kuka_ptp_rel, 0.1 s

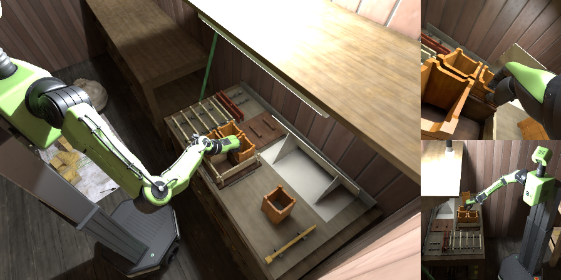R joints -22 54 99 -39 71, 429 -503 148, 24 -14 -96, 82 -51 28, 2, tips 15 40 124, 22 57 125, 9 57 126, -10 38 58. Torso joints 899. Base. Camera -125 -784 1054, 49 35 -80, 50 -86 -8

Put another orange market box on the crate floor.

PTP_REL {A1 0.02, A2 0.00, A3 -0.16, A4 0.12, A5 -0.02}
GRIP(0.0)
SET_thumb({thumb_x -2.1, thumb_y -13.9, thumb_z 8.5})
SET_index({index_x 0.9, index_y 8.3, index_z 4.0})
SET_middle({middle_x 1.8, middle_y 7.5, middle_z 4.1})
